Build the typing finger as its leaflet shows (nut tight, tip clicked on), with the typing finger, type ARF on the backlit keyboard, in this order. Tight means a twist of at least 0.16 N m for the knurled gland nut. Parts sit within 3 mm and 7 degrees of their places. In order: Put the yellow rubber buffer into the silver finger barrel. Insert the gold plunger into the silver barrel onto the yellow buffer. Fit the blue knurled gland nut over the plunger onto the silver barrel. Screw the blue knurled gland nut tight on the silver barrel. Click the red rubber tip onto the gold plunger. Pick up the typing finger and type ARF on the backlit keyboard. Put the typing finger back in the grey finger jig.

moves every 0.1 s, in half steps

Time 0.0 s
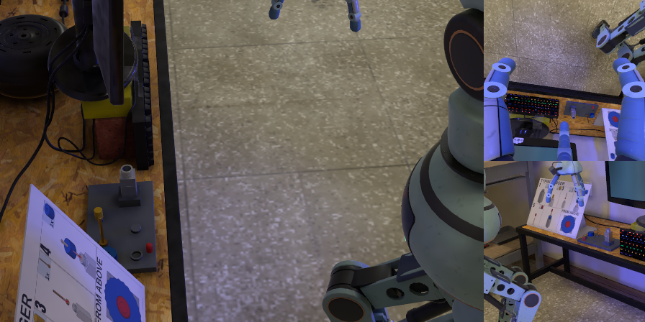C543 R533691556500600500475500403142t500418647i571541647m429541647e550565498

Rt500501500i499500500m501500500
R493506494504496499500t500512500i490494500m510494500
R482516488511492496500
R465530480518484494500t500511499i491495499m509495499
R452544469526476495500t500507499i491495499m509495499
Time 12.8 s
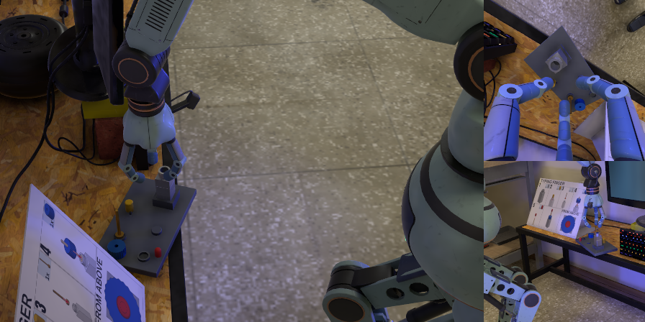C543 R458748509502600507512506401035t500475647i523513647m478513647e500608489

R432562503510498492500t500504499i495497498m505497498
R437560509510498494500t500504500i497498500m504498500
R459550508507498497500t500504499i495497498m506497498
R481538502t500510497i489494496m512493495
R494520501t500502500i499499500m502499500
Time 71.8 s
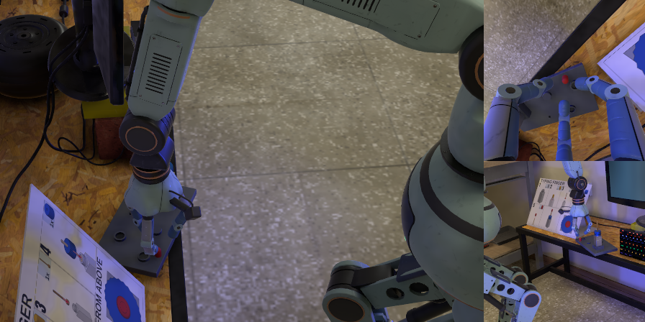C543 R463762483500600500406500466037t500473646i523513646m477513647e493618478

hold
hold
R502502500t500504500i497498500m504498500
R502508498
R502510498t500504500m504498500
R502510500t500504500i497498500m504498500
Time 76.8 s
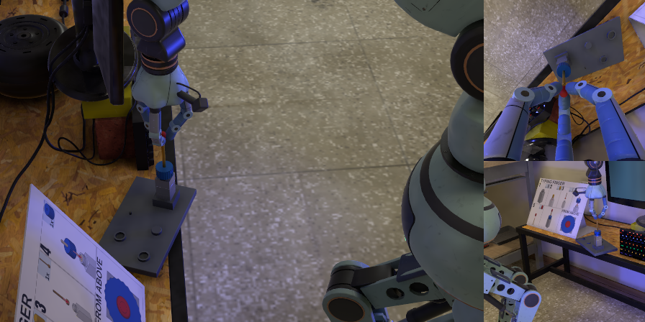C543 R464733517497600500406498466006t500488646i509505646m491505646e508598493

hold
hold
hold
R500504498t500510495i487494493
R500508498
R500508498
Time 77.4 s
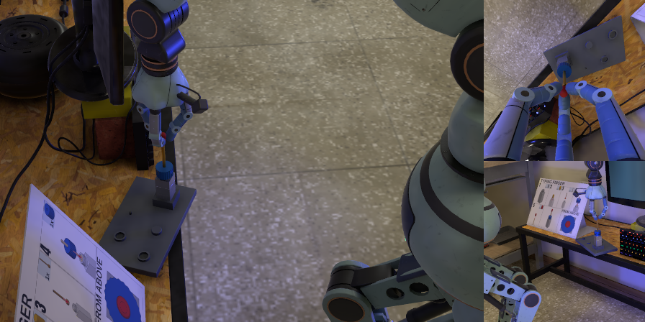C543 R464733517497600501406498466006t500488646i509506646m491505646e507598494

R500508500
R500506500
R500506500
R500506500
R500506500
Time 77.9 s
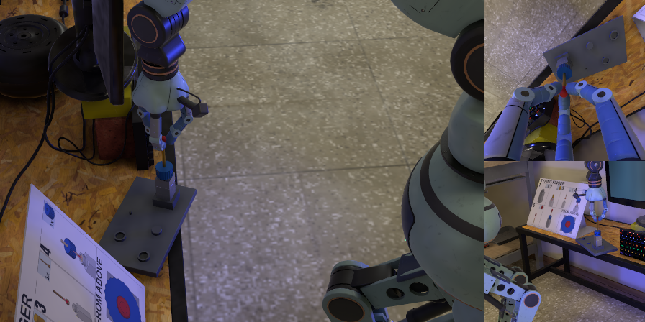C543 R464735517498600501406498466006t500488646i509506646m491505646e507600494

R498506500
R498506500
R500506500
R500508500
hold
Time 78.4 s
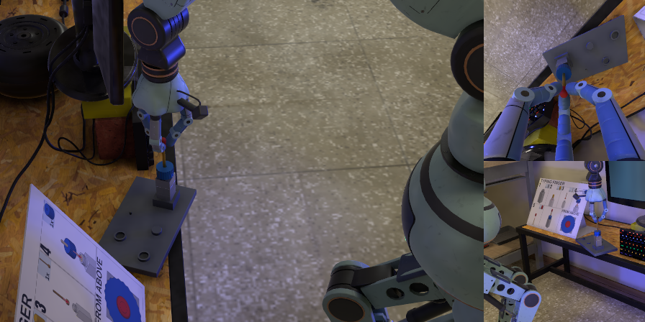C543 R464736517498600501406498466006t500488646i509506646m491505646e506601494

hold
hold
R500508500
R500512500
R500514500
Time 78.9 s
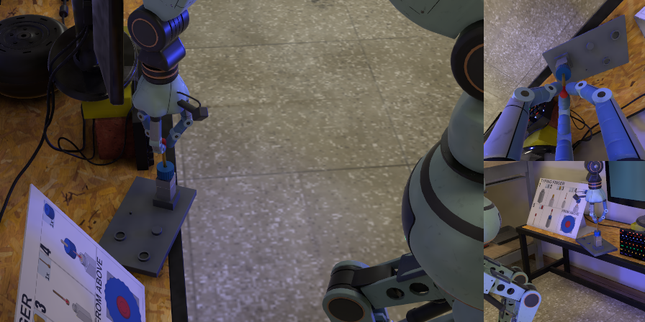C543 R464737517497600501406498466006t500488646i509506646m490505646e506601494

R500516500
hold
hold
Rm514493492
hold
R500510500
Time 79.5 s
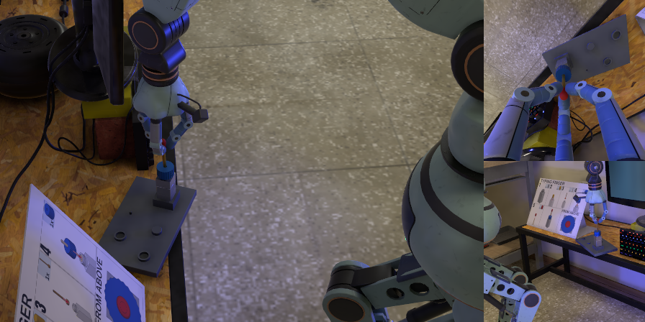C543 R464738517497600501406498466006t500489646i509505645m490505646e506602494

R500512500
R500514500
hold
Rt500509496i489496494
hold
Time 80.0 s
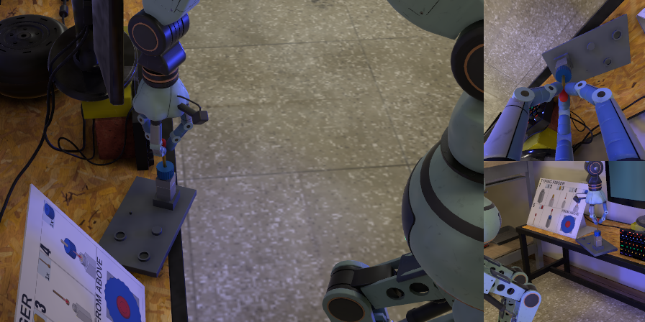C543 R464739517497600501406498466005t500489646i508505645m490506646e505602494

hold
R500508500
R500510500
R500512500
hold
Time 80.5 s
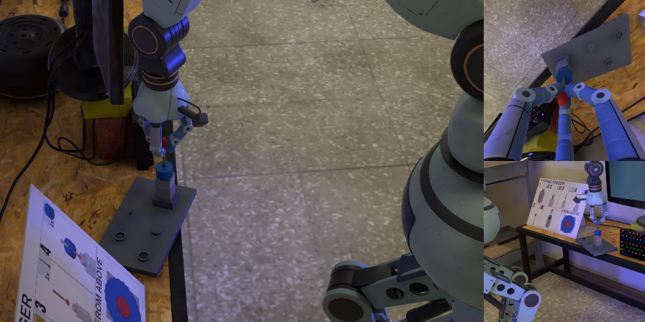C543 R464741517497600501406498466001t500490645i505505644m494505645e505604495

Ri495496498m509493494
Ri494495497m510492493
hold
Rt500506497i495496497m508494495
Rt500502499i498499499m503498498
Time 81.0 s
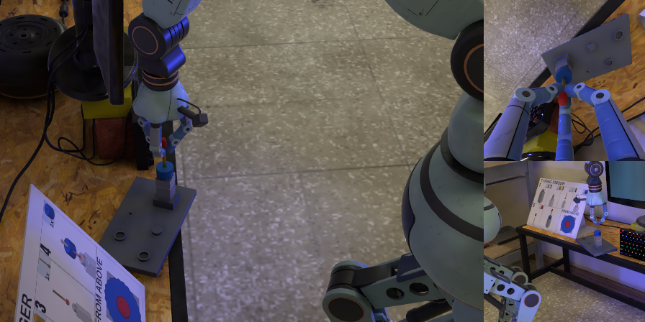C543 R464741517497600501406498466001t500490646i505505644m494505645e505604495

Rt500499500i501501500m499501500
Rt500497500i503502500m497502500
Rt500496500i504502500m496502500
hold
Rt500497500i504501501m497501501
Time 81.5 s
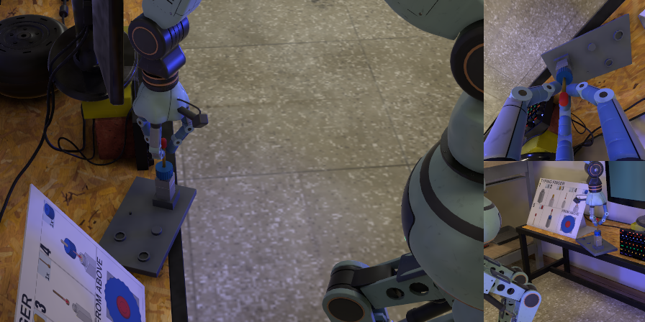C543 R464741517497600501406498466008t500486646i508507644m491507645e505604495

Ri504501501m496501501
Rt500498501i505501502
R500498500m497501501
R500494500m498501501
R500488500
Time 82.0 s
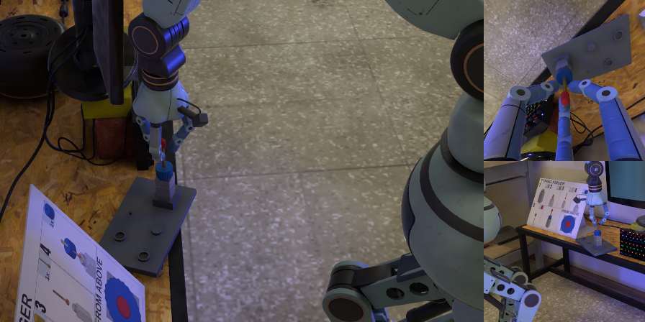C543 R464740517497600501406498466016t500483647i514509646m486508646e505603495

R502482500
R502478500i501500500
R500480502m499500500
R500490502
hold
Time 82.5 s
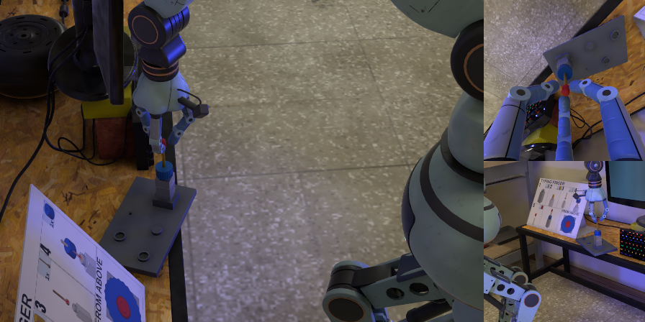C543 R464736517497600501406498466018t500483647i515509646m485509646e506600494

hold
R498496500t500506499i496498500m504498500
hold
R498496500t500505500i496498500
Rt500504500i496497500m504498500
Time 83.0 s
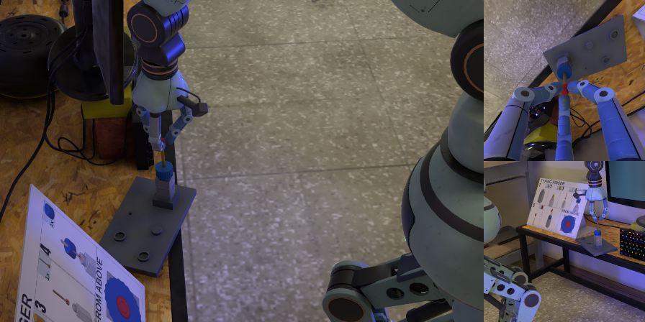C543 R464735517497600501406498466010t500488647i512507647m488507646e507600494

Rt500504500i496497500m504498500
Rt500501500i499499500m501500500
Rt500508495i488493492m511494493
Rt500517490i478487484m521488485
Rt500523485i472484477m527484478
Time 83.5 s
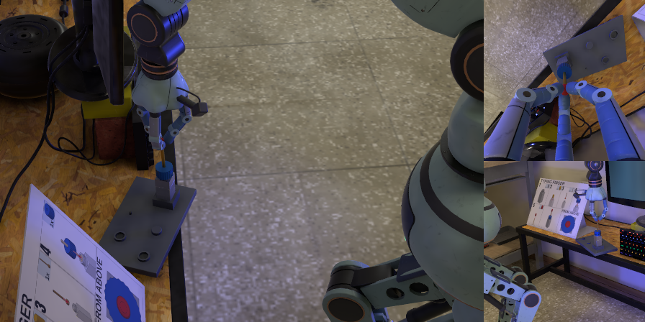C543 R464735517498600501406498466005t500491646i510506646m490505646e507599494

hold
Rt500518489i476487482m523487483
R500504500t500514492i481489487m519490487
R500508500
R500510500t500515491i479488485m521489486
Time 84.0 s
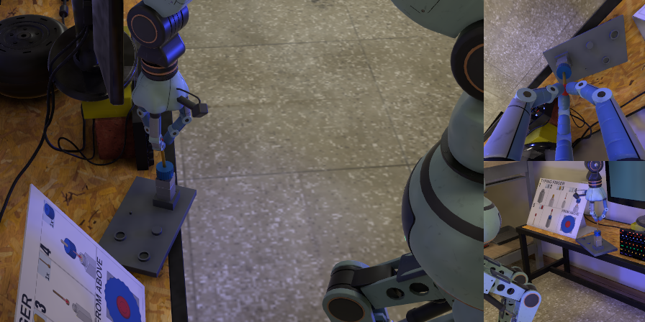C543 R464736517497600501406498466004t500491646i510506646m490505646e506600494

R500512500t500517490i477487483m523488484
R500516500t500519488i474485480m525487481
R500518500t500520487i473485479m527486479
R500520500
R498516500
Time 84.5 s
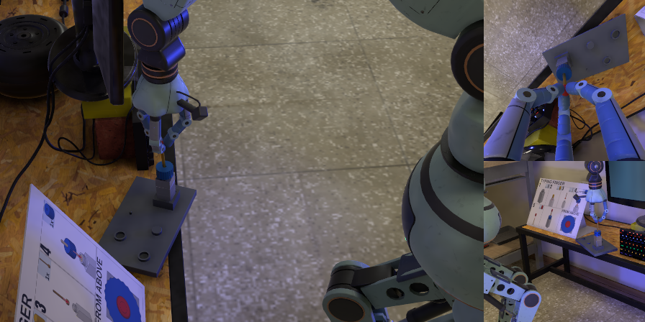C543 R464737517497600501406498466004t500492645i510506646m490505645e506601494

R500516500
hold
R498500500
hold
R500504500
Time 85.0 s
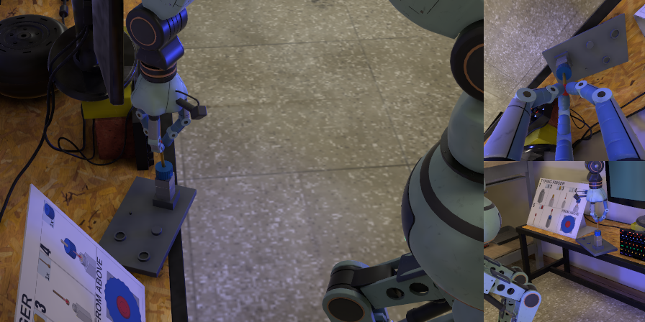C543 R463737517497600501406498466004t500492645i510506646m491505645e506601494

hold
hold
hold
R500498498
R500492498
R500492500t500518489i476486482m523487483
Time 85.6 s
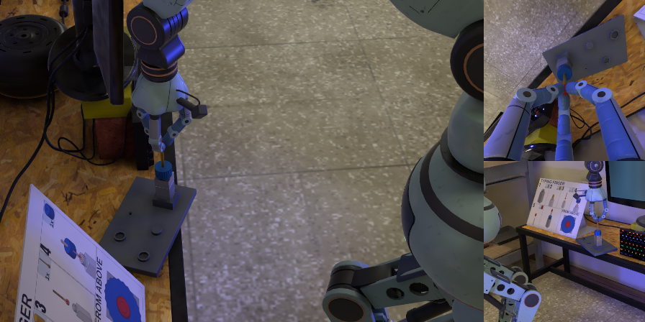C543 R464736517498600501406498466004t500492645i510506646m491505645e506600494

Rt500514492i481489486m519490487
hold
hold
R500494500
R500490500
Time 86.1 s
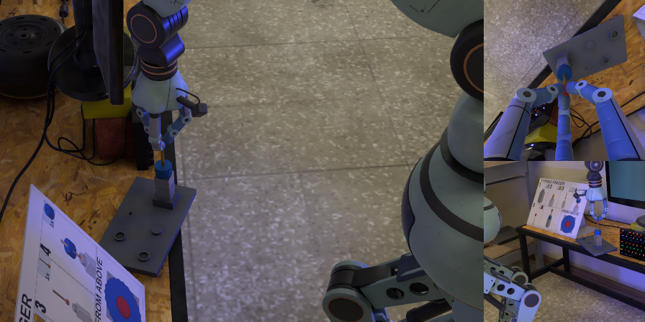C543 R464735517497600501406498466004t500491645i510505646m490505645e507600494

R500492500
hold
hold
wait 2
R500506500
R500510500
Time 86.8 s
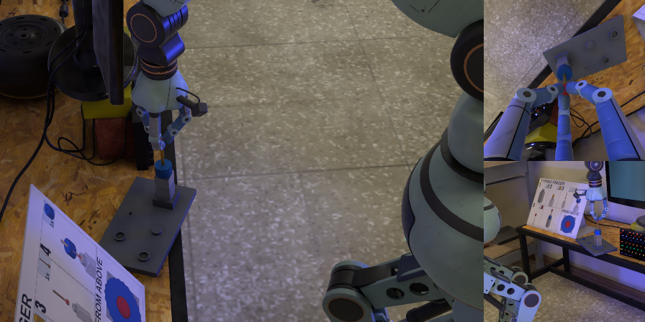C543 R464736517498600501406498466004t500491645i510505646m490505645e507600494

R500508500
Rt500517490i478488484m521488485
Rt500519488i475486481m524487482
Rt500514492i480489487m519490488
Rt500511494i485492491m514492491
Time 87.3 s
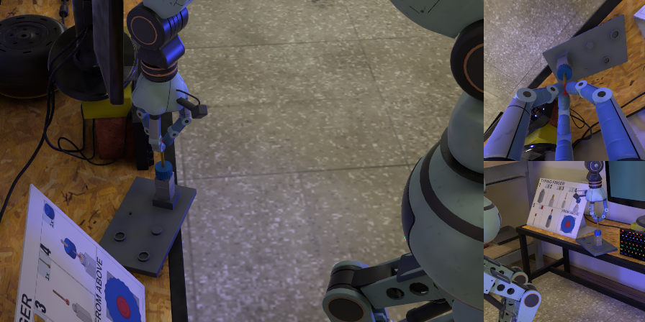C543 R464736517498600501406498466004t500491645i510505646m490505646e506600494

Rt500504498i495497497m505497497
R500498500t500499500i501500500m499500500
Rt500497500i503501500m498501500
R500496500t500495500i504502500m496502500
R502480500t500481500i515509500m485509500
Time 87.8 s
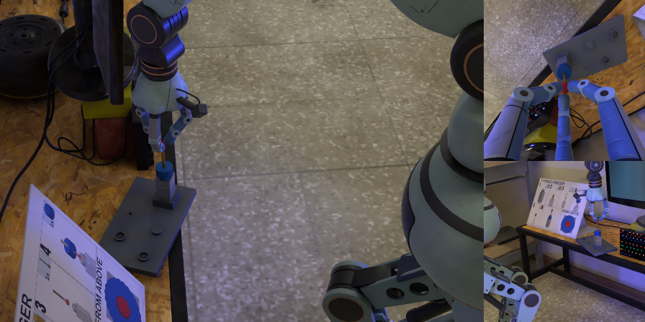C543 R464735517498600501406498466013t500486646i514507646m487507646e506600494

R506466499t500477500i518511500m482511500
R524468491508486510500t500482500
R541484480520470521500i508505500m492505500
R553506471528470533500
R558522468532474542500
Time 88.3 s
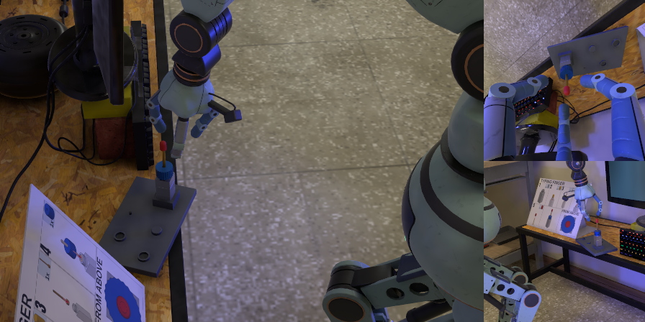C543 R473732513477596514415488448053t500465646i530517646m470517646e512590490

R546528477530466539500
R527530488530456531500
R514536493531452527500
R507538497532454530500
R504542499533460538500
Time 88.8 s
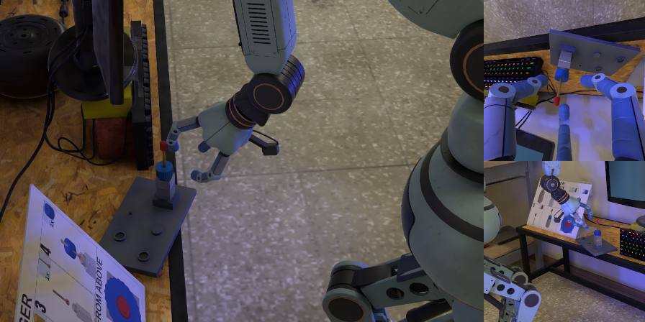C543 R477739510446581523444486418053t500465646i530517646m470517646e506602496

R502548500533466544500
R502550500534474548500
R502548500534480550500
R502546500532486550500
R500544502529490547500
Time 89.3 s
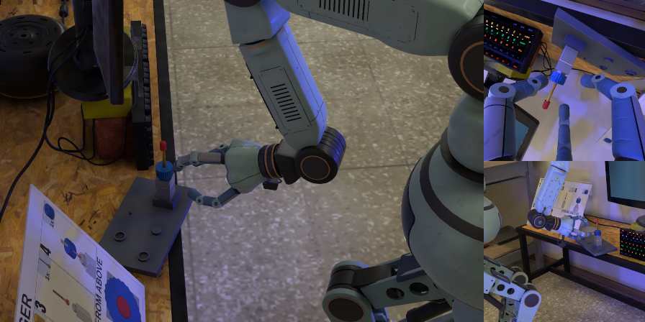C543 R477751510413543526470496405053t500465646i530517646m470517646e501644508

R493540503519494533500
R489534504509498516500
R491520504
hold
hold
hold
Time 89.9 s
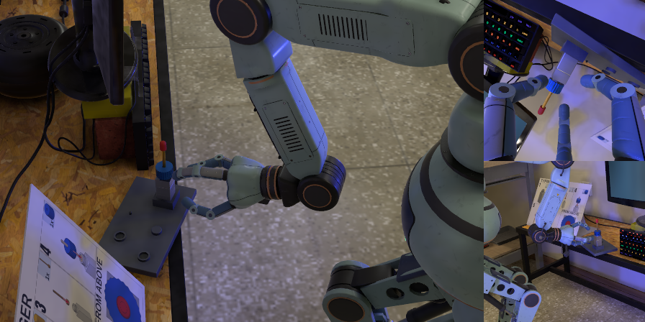C543 R475757511407526526473500404053t500465646i530517646m470517646e503660509

R487506503
R474512507500498500500
R468514507
R465512509
R467510509
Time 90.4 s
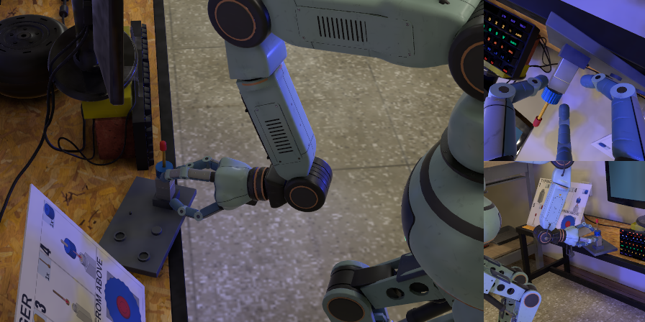C543 R468759513407526526473500404053t500465646i530517646m470517646e502661507

R474508507
R487504503
R498500502500500500500
R500500500
R500500500
Rt500504500i496498500m503498500
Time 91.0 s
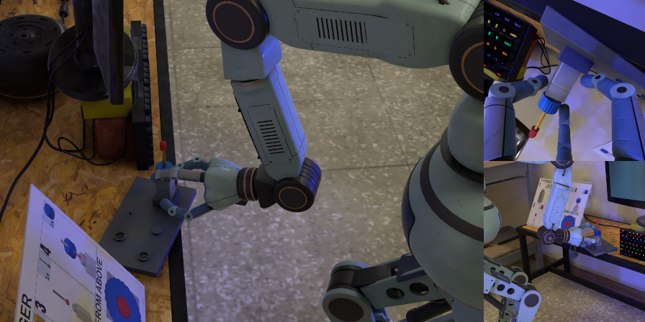C543 R465760514407526525474500404053t500465646i530517646m470517646e501661506

hold
Ri496498500m503498500
Rt500499500i496498500m503498500
Ri496498500m503498500
Ri496498500m503499500
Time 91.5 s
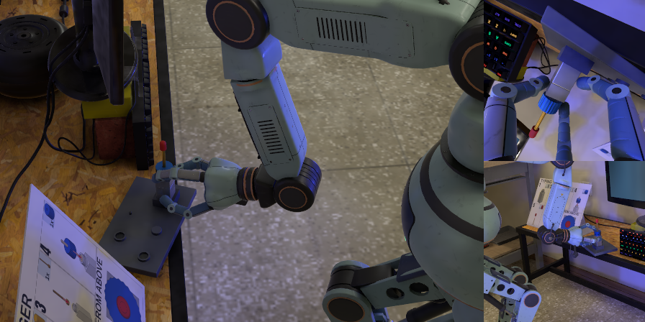C543 R465760514407526525474500404044t500467646i524514646m475514646e501661506

Ri496497500m503499500
Ri496497500m503499500
Rt500499500i496497500m503498500
Ri496498500m503498500
Ri496498500m503498500
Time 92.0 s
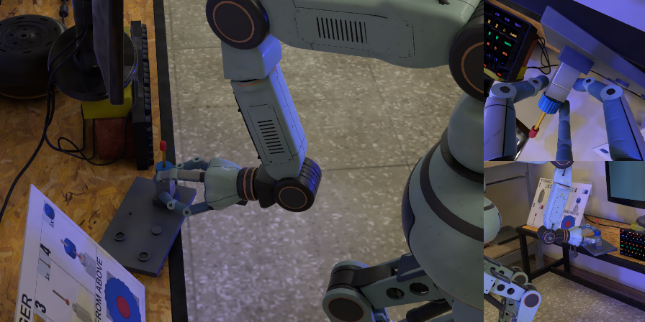C543 R465760514407526525474500404037t500466646i519511647m479512646e501661506

Ri496498500m503498500
Ri496497500m499501500
Ri496497500
Ri495497500
Rt500506499i493495496m508495498
